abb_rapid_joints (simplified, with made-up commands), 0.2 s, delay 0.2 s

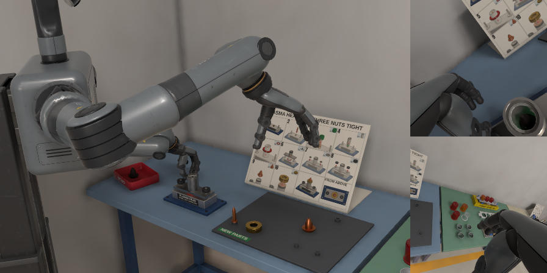R joints 49 92 -32 109 -99 71 -145, 545 -269 439, 0 0 -100, 100 0 0, 96, tips 17 -13 122, 29 106 123, 6 107 125, -18 107 121. L joints -26 27 -6 115 -9 -63 60, 396 416 69, 0 0 -100, -73 -68 0, 34, tips 20 -25 122, 26 -76 124, 6 -76 124, -13 -40 67. Torso joints 817. Camera 232 -1270 853, 13 93 -35, 98 -16 -7
T_ROB_R: MoveAbsJ [49.5,91.7,-32.1,109.4,-98.9,70.6,-145.2], v10, fine, tool0;
T_ROB_R: g_MoveTo 96.0;
T_ROB_R: Set_thumb [16.8,-12.7,121.9];
T_ROB_R: Set_index [29.1,106.0,123.5];
T_ROB_R: Set_middle [5.6,107.0,124.6];
T_ROB_R: Set_ring [-18.0,106.8,121.1];
T_ROB_L: MoveAbsJ [-26.4,26.6,-6.2,114.9,-9.1,-63.3,60.4], v10, fine, tool0;
T_ROB_L: g_MoveTo 34.1;
T_ROB_L: Set_thumb [19.7,-25.1,122.4];
T_ROB_L: Set_index [26.2,-75.8,124.4];
T_ROB_L: Set_middle [5.6,-75.6,124.0];
T_ROB_L: Set_ring [-13.1,-40.0,66.6];
Set_torso [816.6];

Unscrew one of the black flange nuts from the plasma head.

T_ROB_R: MoveAbsJ [49.5,91.6,-32.1,109.3,-98.9,70.6,-145.3], v10, fine, tool0;
T_ROB_L: MoveAbsJ [-30.9,26.7,-6.7,118.0,-9.6,-60.8,59.0], v100, fine, tool0;
T_ROB_L: g_MoveTo 42.5;
T_ROB_L: Set_thumb [12.7,-16.2,123.2];
T_ROB_L: Set_index [26.0,-76.2,124.9];
T_ROB_L: Set_middle [5.6,-75.6,124.1];
T_ROB_L: Set_ring [-13.3,-40.1,65.8];
